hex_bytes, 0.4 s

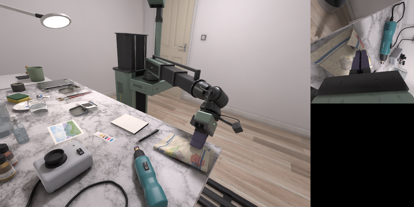R 158 318 369, -41 73 -54, -55 -67 -50, 2. Base. Camera 378, 2 42 91, 100 -5 0

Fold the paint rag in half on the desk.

7CF60F6D18FF7C2870FFF800800800
